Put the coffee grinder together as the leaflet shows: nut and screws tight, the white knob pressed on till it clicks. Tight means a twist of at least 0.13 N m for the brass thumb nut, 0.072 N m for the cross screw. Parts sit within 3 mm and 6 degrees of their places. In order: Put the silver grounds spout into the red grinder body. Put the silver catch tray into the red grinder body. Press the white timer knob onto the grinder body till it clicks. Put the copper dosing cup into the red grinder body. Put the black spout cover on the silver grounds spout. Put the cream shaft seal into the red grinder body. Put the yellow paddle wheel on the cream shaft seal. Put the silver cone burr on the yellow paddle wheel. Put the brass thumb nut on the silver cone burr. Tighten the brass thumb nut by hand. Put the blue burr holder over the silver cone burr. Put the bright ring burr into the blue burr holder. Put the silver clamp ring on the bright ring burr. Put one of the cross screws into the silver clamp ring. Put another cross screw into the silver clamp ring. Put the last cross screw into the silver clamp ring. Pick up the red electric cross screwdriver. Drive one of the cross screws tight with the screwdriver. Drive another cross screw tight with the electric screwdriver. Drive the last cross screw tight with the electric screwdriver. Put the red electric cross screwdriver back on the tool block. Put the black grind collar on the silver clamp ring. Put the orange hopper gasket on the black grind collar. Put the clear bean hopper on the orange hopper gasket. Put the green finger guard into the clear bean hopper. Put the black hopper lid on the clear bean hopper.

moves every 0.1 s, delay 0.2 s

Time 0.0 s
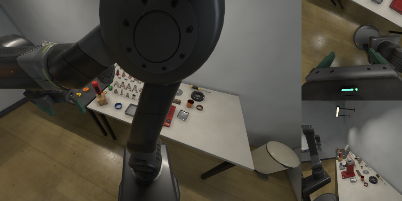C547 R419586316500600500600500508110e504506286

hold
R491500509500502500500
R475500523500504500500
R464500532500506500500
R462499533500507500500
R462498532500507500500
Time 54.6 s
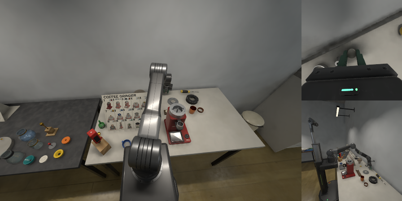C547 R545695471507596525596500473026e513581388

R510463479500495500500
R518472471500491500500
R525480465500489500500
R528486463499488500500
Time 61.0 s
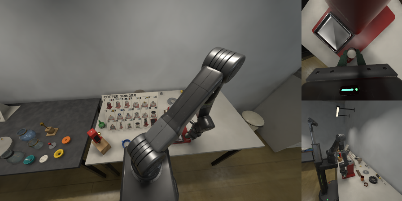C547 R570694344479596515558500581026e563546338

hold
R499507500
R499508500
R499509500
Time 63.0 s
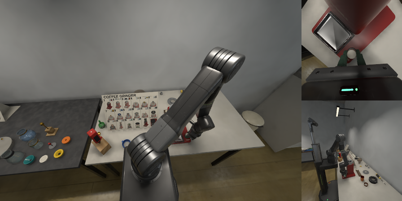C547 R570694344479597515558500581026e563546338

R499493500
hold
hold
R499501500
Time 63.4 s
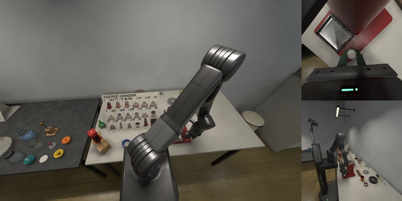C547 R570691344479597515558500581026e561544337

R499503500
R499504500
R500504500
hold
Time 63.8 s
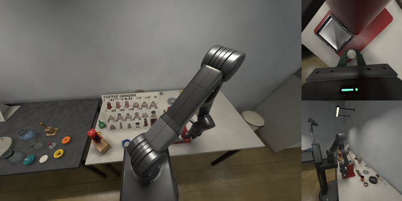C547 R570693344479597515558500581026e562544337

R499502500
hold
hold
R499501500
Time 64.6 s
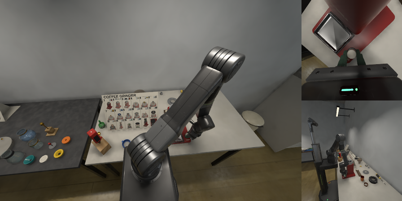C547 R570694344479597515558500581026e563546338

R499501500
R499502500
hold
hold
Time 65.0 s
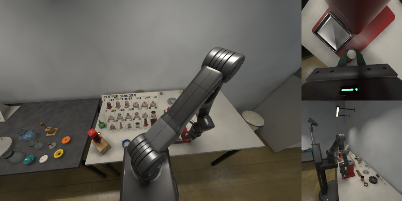C547 R570694344479597515558500581026e563546338

hold
R499500500
R499501500
hold
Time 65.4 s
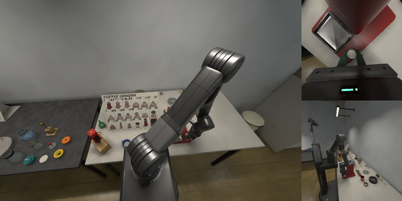C547 R570695344479597515558500581026e563546338

hold
R499501500
R499502500
hold
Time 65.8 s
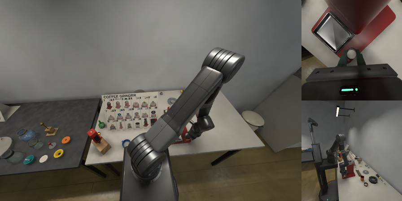C547 R570695344479597515558500581026e563546338

hold
R498503501
R498504501
hold
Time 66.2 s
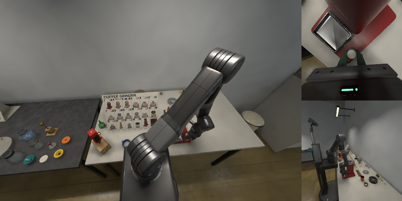C547 R570695344479597515558500581026e564547338

hold
R498505500
hold
hold
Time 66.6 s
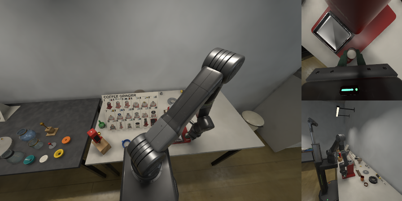C547 R570695344479597515558500581026e564547339

R498504500500500500509
R498503500
R498502500
hold
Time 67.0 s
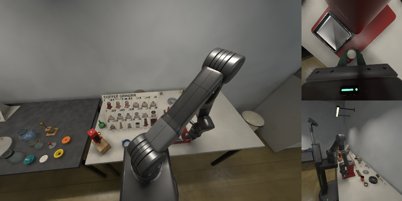C547 R570695344479596515558500581026e564547338

R498502500500500500509
hold
R498502500500500500509
hold
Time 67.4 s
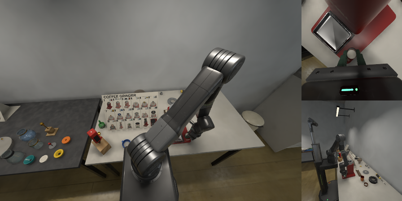C547 R570695344479596515558500581027e564547338

hold
R499501500
R499500500
R499499500
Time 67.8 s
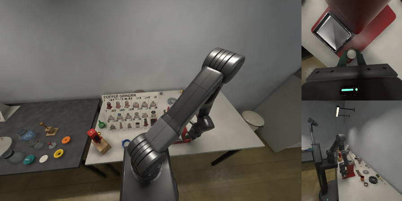C547 R570695344479596515558500581027e564547338

R499498500
R499497500
R498496500
R499496500500500500509
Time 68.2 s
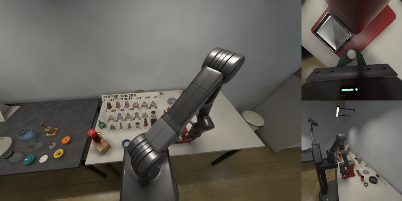C547 R570695344479597515558500581027e563546338

R499497500500500500509
hold
hold
hold
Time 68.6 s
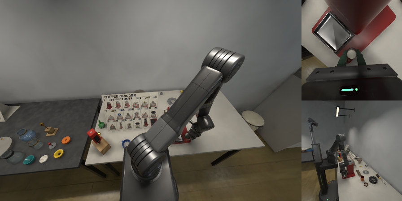C547 R570694344479597515558500581028e563546338

hold
R499498500500500500514
R499498500500500500513
R499500499
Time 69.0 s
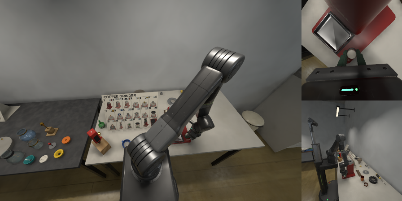C547 R570694344479597515558500581041e563546338

hold
hold
hold
hold
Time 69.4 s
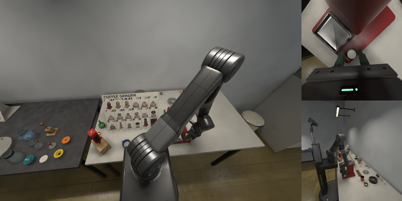C547 R570694344479597515558500581040e563546338

hold
R502487498
R505475496500501500520
R507474496500505501500
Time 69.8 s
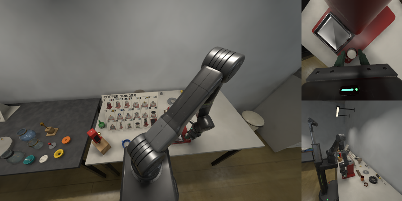C547 R570692343479597515558500581040e562544337

R509480498499510503500
R511487501498514504500
R511492503498516504500
R511494504498517504500
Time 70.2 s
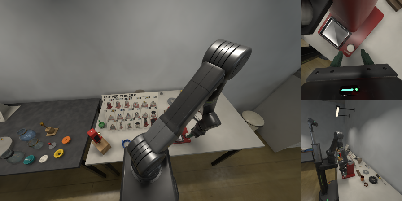C547 R574683343477596517569504572060e559538331

R511495503498517504500
R511495504498516504500
R511495504498516504500
R511494504498517504500
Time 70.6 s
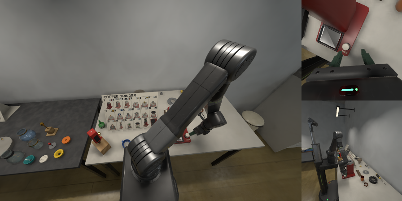C547 R579681344476595519583510555060e560538329

R510494503498517504500
R510495504498516504500
R510495504498516505500
R511495504498517504500
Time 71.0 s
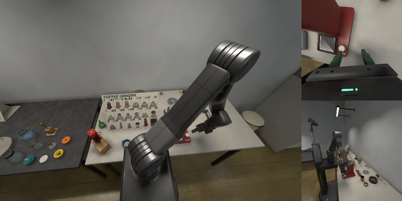C547 R585679346475594523594518529060e562538327

R511494503498517504500
R511494503498516504500
R512494504498516504500
R511495504498517504500
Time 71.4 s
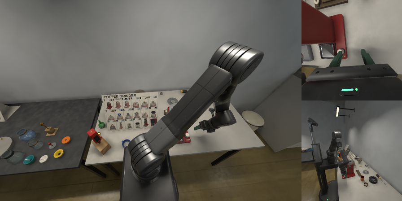C547 R589677348475593526597524506060e562538326

R510495505498517504512
R508496506499516505500
R507497508500515506500
R504499508500515507500
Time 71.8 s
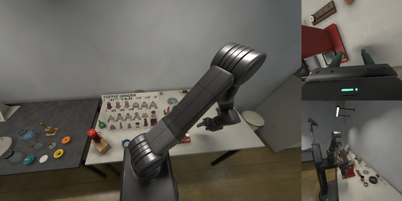C547 R595674351476592530592531478060e564538325

R502500509500516507500
R502500510500516507500
R503500511501515507500
R503500511501515507500
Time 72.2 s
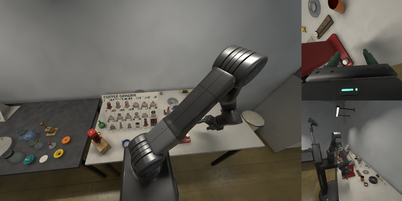C547 R597674355474590536580541457072e566540325

R502500510501516508500
R502500510501516508500
R503500510501515507500
R503499510501515507500
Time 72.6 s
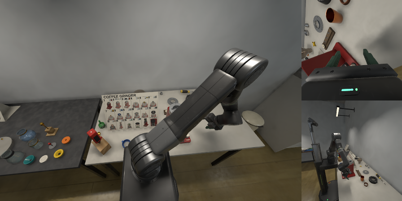C547 R598675359473586542565549442072e568542325

R503499509500516507500
R504500509500516507500
R504500510501515507500
R503500510501515508500
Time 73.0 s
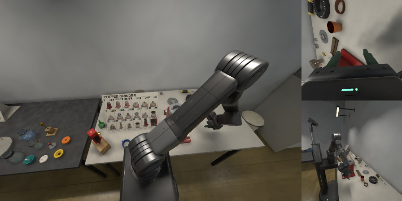C547 R600675363474583549543555429072e569544325

R503500509501516508500
R503500509501516507500
R503499510501515507500
R503499510500515507500
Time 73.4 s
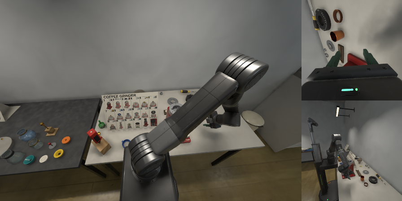C547 R602675368478579557515560422072e571546325

R503500510500515507500
R502500510501515508500
R501501509501515509500
R499503508501513510500
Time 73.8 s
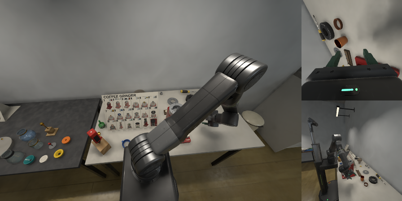C547 R604675373483577562489561421072e571547326

R497504509502512511500
R496504509502512512500
R496504508502512513500
R496504508502512513500
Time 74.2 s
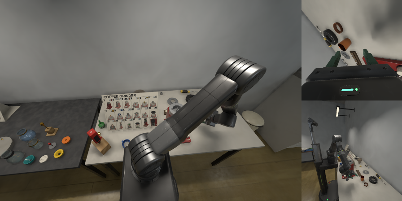C547 R603677376483573566467559426072e573549326

R496504508502512512500
R496504509503511512500
R496504509503511512500
R497503509502512512500
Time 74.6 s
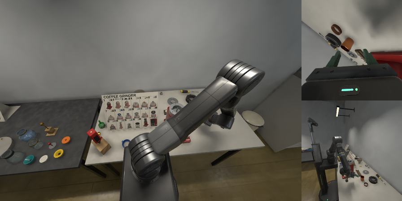C547 R601680381481567572441551438072e576554327

R497503509502512512500
R497504510502512512500
R498504510502512512500
R497504509502512512500
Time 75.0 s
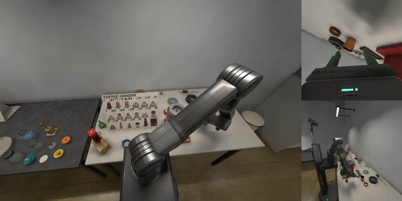C547 R600681385483561577422540452072e578557329

R496504508502512513500
R496504508502512513500
R497504508502511512500
R497504508502511512500
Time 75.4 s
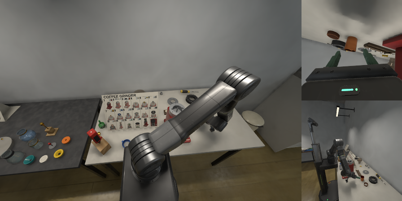C547 R599684389487556582408524469072e579561330

R497503508502511511500
R498502505501507507500
hold
hold
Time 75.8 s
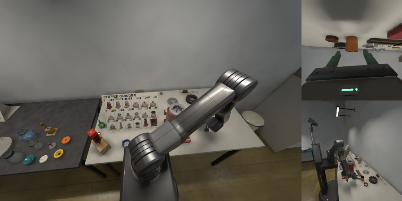C547 R598685393490552585402510483072e581564331

hold
R498501502501503503500
R498502504501507506500
R498501504501506506500
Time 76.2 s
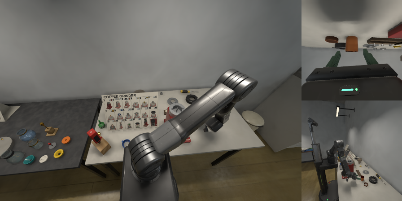C547 R598686393491552585401508485072e581564332

R498500503501504505500
hold
R499500500500501501500
hold
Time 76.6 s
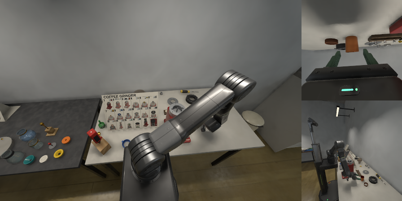C547 R598686394493550586400500492072e581565332

hold
R499501504500500499494
R499504510
R498506514
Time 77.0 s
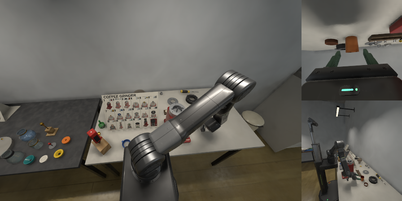C547 R598687395493550586400500492072e581566333

R497508516500500500504
R497509518
R498509518
R498507515
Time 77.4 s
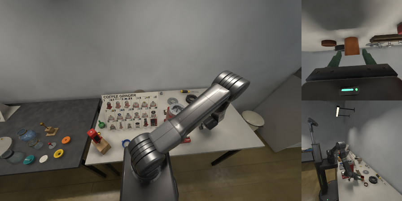C547 R597691402493550586400500492066e580570338

R497506511
R499503508
R499502506
R499501503
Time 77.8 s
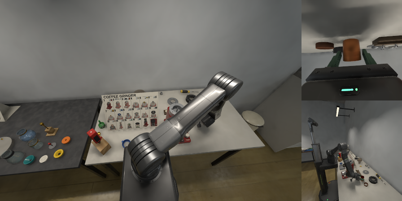C547 R597693408493550586400501492066e579573342

hold
hold
hold
hold
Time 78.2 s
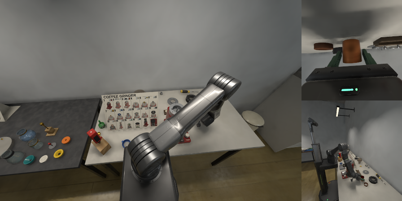C547 R597694409493550586400501492066e579573342

R499499500501500500484
hold
R499499499500500500500
hold
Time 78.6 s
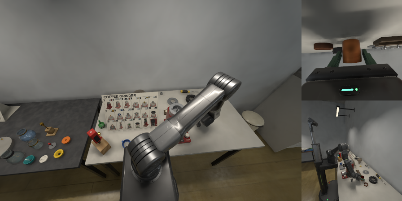C547 R597694409493550587400501492055e579574342

hold
R499499500500500500494
hold
R500499499
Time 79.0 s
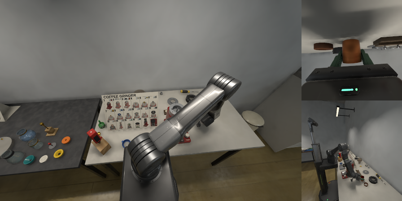C547 R597694409493550586400500492054e579574342

hold
hold
hold
R500489496
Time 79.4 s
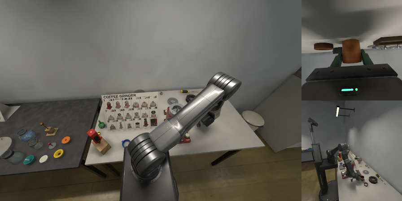C547 R597694409493550586400500492054e579574342

R501479490
R501474481
R501476473
R500482465
